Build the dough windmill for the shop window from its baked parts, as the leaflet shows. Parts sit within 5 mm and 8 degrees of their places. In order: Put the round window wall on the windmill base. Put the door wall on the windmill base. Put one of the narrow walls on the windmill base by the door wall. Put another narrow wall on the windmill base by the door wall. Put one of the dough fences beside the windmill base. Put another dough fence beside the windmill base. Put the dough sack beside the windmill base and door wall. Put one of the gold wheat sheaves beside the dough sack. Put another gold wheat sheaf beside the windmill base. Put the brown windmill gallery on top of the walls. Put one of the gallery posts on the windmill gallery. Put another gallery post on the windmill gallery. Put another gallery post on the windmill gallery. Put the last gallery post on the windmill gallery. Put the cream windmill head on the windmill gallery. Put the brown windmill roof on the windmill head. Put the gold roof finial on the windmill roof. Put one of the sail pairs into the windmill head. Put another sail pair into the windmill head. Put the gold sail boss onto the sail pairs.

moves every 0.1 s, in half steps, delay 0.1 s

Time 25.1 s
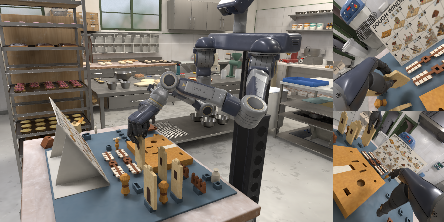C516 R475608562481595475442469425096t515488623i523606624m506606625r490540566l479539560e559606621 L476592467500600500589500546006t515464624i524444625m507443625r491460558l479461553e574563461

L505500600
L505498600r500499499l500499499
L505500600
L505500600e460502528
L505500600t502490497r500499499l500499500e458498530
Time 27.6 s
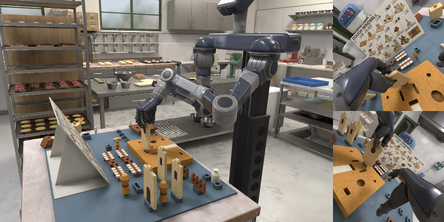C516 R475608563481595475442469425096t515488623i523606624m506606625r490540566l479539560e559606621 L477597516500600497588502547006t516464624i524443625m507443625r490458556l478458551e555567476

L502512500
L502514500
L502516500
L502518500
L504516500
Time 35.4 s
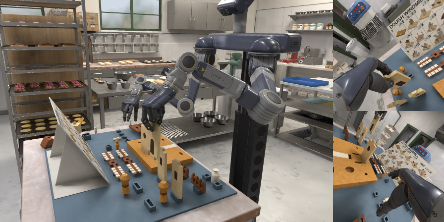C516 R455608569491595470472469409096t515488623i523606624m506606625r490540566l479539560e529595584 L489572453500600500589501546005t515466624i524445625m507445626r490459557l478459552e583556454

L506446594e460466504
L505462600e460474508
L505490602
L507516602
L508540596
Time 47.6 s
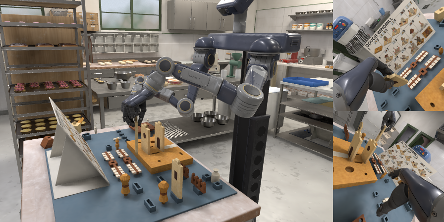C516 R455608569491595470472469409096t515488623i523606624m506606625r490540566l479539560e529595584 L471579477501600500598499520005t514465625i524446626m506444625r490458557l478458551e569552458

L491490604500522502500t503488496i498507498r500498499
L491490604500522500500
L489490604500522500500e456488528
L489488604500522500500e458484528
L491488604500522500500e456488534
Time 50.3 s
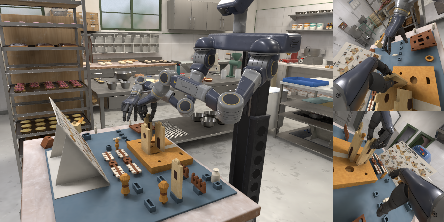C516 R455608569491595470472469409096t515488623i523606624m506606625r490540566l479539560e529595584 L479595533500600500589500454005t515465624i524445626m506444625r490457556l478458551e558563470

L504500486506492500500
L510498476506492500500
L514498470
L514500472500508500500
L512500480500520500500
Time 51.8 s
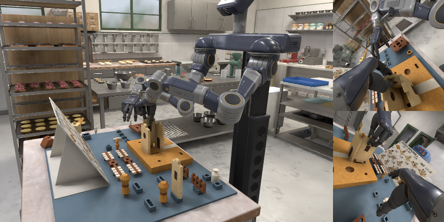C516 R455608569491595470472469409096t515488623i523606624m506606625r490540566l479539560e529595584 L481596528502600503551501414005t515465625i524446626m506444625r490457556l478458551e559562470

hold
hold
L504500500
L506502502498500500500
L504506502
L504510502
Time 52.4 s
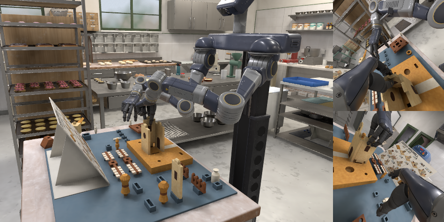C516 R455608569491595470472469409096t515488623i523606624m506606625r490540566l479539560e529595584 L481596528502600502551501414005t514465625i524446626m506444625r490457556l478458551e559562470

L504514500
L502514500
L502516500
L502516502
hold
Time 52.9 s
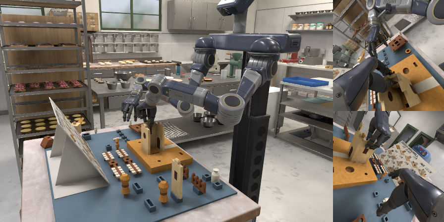C516 R455608569491595470472469409096t515488623i523606624m506606625r490540566l479539560e529595584 L481600528502600502551501414005t514465625i524446626m506444625r490457556l478458551e559564470

hold
hold
R506478492504500498500 L504500500t501494498i499504498m500502499
R510456482510500498500 Lt499500500i500501500m500501500
R514438474516500496500 Lt500502500i500498500m500498500
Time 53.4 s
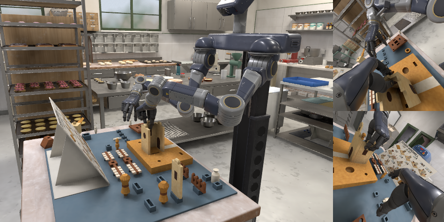C516 R455606569491595471471470409096t515488623i523606624m506606625r490540566l479539560e528594583 L481601528502600502551501414006t514466625i524446626m506444625r490457556l478458551e559565471

R516426470518500494500 L502496500t500503500i500497500m500497500
R516418466520500494500 L502476500t501503500i500496500m500496500
R516418468520500494500 L502454500t501507500i500489500m500492500r500501502l500501501e490472492
R510432476514500496500e458488524 L504452494500496500500t501504499i500491499m500494500r500504504l501503503
R508454482508500498500e456514572 L506462488498492500500r500501505l500501504
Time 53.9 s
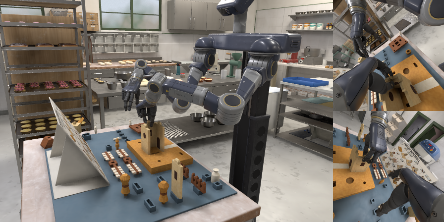C516 R459587561496599488470488405096t515488623i523606624m506606625r490540566l479539560e521586576 L481596528502600502551501414016t515471625i524440626m506439625r490457556l478458551e559562470

R510470488508500496500e458514576 L506466486498492500500t500499500i500499500r500501503l500501503
R510470490506500496500e458500564 L506466486500492500500r500499504l501501505
R510468488506500496500e454490558 L512464468500484500500l501501504
R510464484508500496500e450480554 L522462444500474500500r500499503l501500504
R510472486506500498500e462480538 L526460428500466500500r500500502
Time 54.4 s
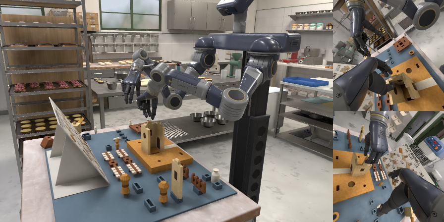C516 R460576557499600497470496405096t515488623i523606624m506606625r490540566l479539560e509587594 L483587523502600501559500419022t515472625i524435626m506435625r490459563l479461558e561558465

L528458424500464500500l500500501
R504496500 L528458426500464500500
L526458428498464500500r500501501
L526458428498464500500
L526460428498464500500e542478476
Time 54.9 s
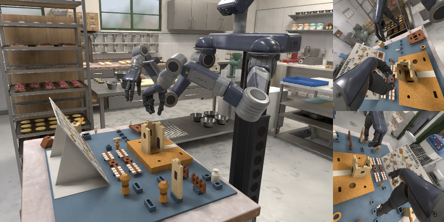C516 R461573556500600500470499405096t515488623i523606624m506606625r490540566l479539560e504585598 L490576502501600502583500444022t515472625i524435626m506435625r490459565l479461560e575555457

L526470428498464500500e544478478
L526480426498464500500
L526492426500464500500
L526506428500464500500
L526520428498464500500
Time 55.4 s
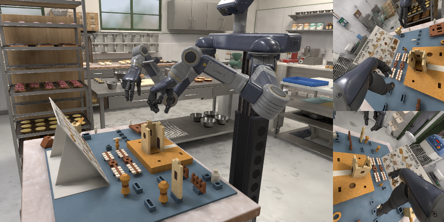C516 R461573556500600499470499405096t515488623i523606624m506606625r490540566l479539560e504585598 L496569481500600501597500475022t515472625i524435626m506435625r490459566l479461560e587552451

L526532428498466500500e546514498
L526538428500466500500
L526540428500464500500
L526540428498464500500
L526540428498464498500
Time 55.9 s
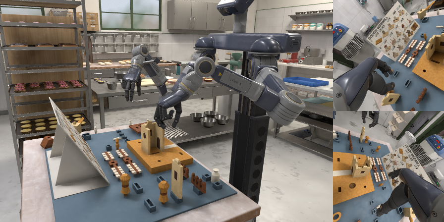C516 R461573556500600499470499405096t515488623i523606624m506606625r490540566l479539560e504585598 L503578461500600501600500509022t515472625i524435626m506435625r490459566l479461560e600557452

L524540430498464500500e528516506
L524538434498466500500
L522534444498472500500
L516524456498478500500
L510514474498486500500
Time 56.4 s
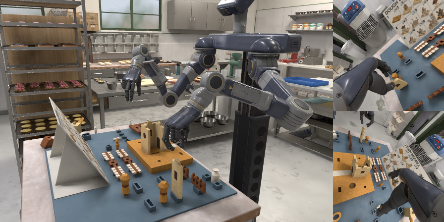C516 R461573556500600499470499405096t515488623i523606624m506606625r490540566l479539560e504585598 L509588442500600500592500540022t515472625i524435626m506435625r490459566l479461560e608563454

hold
L502500502500498500500
hold
hold
hold
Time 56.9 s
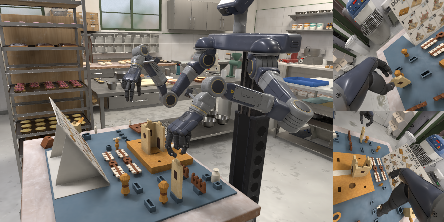C516 R461573556500600499470499405096t515488623i523606624m506606625r490540566l479539560e504585598 L510591438500600500589500546022t515472625i524435626m506435625r490459566l479461560e609564454

hold
L500496504
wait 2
L500502502
L500520502
L498538502
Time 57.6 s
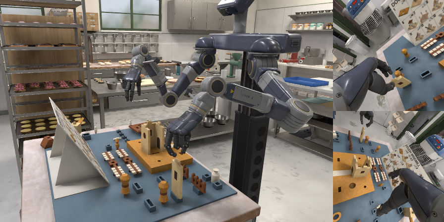C516 R461573556500600499470499405096t515488623i523606624m506606625r490540566l479539560e504585598 L510591438500600500589500546022t515472625i524435626m506435625r490459566l479461560e608564454

L498546502e502518510
L500546502
L502538502
L502526502
L502514504
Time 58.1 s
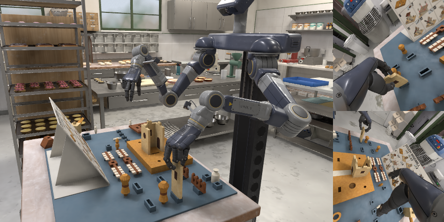C516 R461573556500600499470499405096t515488623i523606624m506606625r490540566l479539560e504585598 L510603438500600500589500546022t515472625i524435626m506435625r490459566l479461560e609569457

hold
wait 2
Lt500494500i500506500m500504500
hold
Lt500494499i500507499m500505500
Lt500495499i500507499m500505500
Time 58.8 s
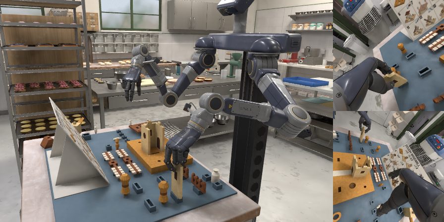C516 R461573556500600499470499405096t515488623i523606624m506606625r490540566l479539560e504585598 L510604438500600500589500546014t515468625i524439626m506438625r490459566l479461560e610570458

Lt500496500m500505500
Lt500502500i499500500m500505500
Lm500502500
Lt500495498i499503499m500501499
L502488502t501489497i499505498m500502498r500500498l500500498
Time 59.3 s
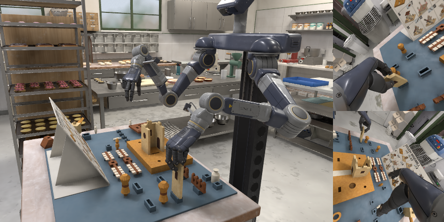C516 R461573556500600499470499405096t515488623i523606624m506606625r490540566l479539560e504585598 L510604438500600500589500546009t515467624i524443625m506444626r490459566l479461560e610570458

L502468502t501488497i499506498r500500497l501500497
L500450504m500504498
L500442508r500500497l501499497e490468482
L496450526500510500500r500500497
L488468556500522500500l500500498
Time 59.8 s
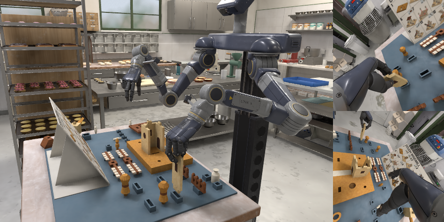C516 R461573556500600499470499405096t515488623i523606624m506606625r490540566l479539560e504585598 L510595439500600500589500546006t515464624i524444625m506443625r490459562l479461556e609566455

L482484578500530500500r500500497l500500498
L480492586500534500500e480498498
L480498590500536500500r499499497l500499498e478498498
L480500592500536500500e472500500
L480500592500536500500e468502502
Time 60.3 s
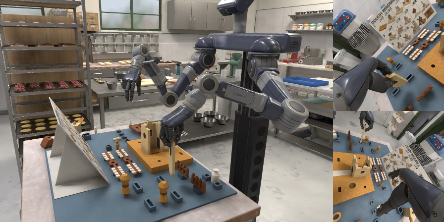C516 R461573556500600499470499405096t515488623i523606624m506606625r490540566l479539560e504585598 L505591458500600500598500520006t515464624i524444625m506443625r490459558l479460553e605564454

L480500590500534500500r500499499l500499499e464500502
L480500590500534500500e460498502
L480500590500536500500e456498502
L480500590500536500500r500499499e454496504
L480498590500536500500e450496506
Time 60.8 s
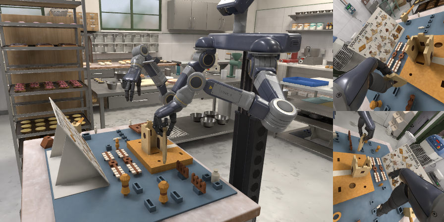C516 R461573556500600499470499405096t515488623i523606624m506606625r490540566l479539560e504585598 L499591483500600500599500486006t515464624i524444625m506443625r490458557l478459552e595564455

L480498588502534500500e448496510
L482500582502532500500e448496512
L486506566500526500500e460500512
L492518544500516500500e476508510
L498520522500508502500e492510508
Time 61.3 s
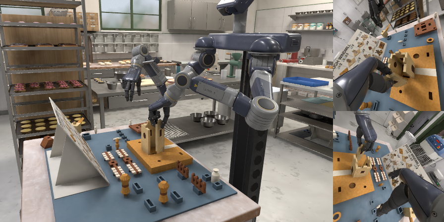C516 R461573556500600499470499405096t515488623i523606624m506606625r490540566l479539560e504585598 L493592505500600500590499457006t515464624i524444625m506443625r490457556l478459551e582563457

L502510506
hold
L502500500
hold
L498500506500498500500
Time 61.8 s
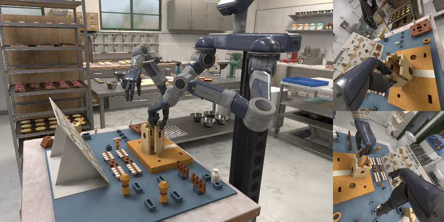C516 R461573556500600499470499405096t515488623i523606624m506606625r490540566l479539560e504585598 L493595507500600500589500454006t515464624i524444625m506443625r490457556l478459551e581565458

L492500514502494500500
L486500524
L484498534500500502500
L488498530498508502500
L496498516500520500500
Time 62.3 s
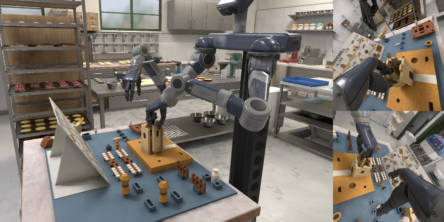C516 R461573556500600499470499405096t515488623i523606624m506606625r490540566l479539560e504585598 L490596512499600501590501456006t515464624i524444625m506443625r490457556l478459551e577565460

L502498502500530500500
L504498498500534502500
L504500498500534500500
L504500498500534500500e488490500
L504498498500534500500
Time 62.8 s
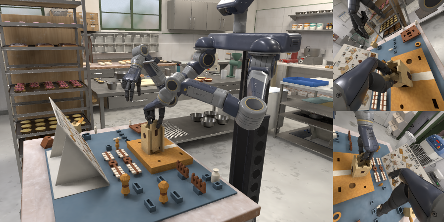C516 R461573556500600499470499405096t515488623i523606624m506606625r490540566l479539560e504585598 L489596514499600500575501434006t515464624i524444625m506443625r490457556l478459551e574564461

L504498498500534500500
L504498498500532500500
L504500498500526500500
L502500500500518500500
hold
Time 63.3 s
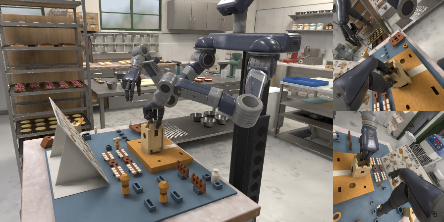C516 R461573556500600499470499405096t515488623i523606624m506606625r490540566l479539560e504585598 L490596513499600500552501415006t515464624i524444625m506443625r490457556l478459551e571562462

Lt502491497i499506498
L504498502
hold
L504500500
L504500498500498500500
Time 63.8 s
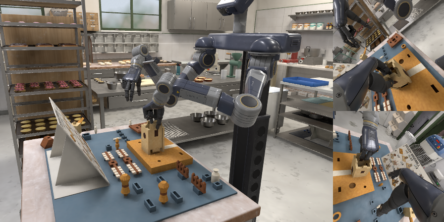C516 R461573556500600499470499405096t515488623i523606624m506606625r490540566l479539560e504585598 L490596513499600500549501413006t515464624i524444625m506443625r490457556l478459551e570562462

L504504498
L504508498
L504512500
L502514500
L502516500
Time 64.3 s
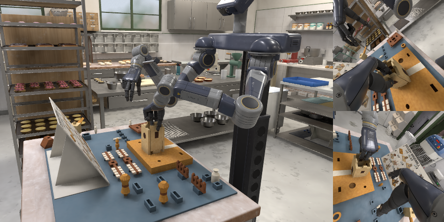C516 R461573556500600499470499405096t515488623i523606624m506606625r490540566l479539560e504585598 L490598512499600501550501413006t515464624i524444625m506443625r490457556l478459551e571564462

L502516502
L502512502
L502504502500500502500e500498498
hold
hold
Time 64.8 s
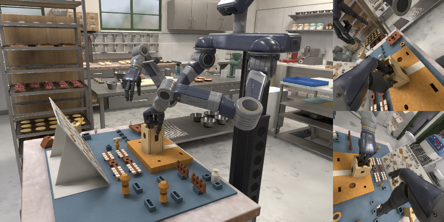C516 R461573556500600499470499405096t515488623i523606624m506606625r490540566l479539560e504585598 L490601512499600501550501413006t515464624i524444625m506443625r490457556l478459551e572565462

hold
hold
hold
L504500500
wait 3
R502520502496494500500 L502502502t501496499i499503499m500502499
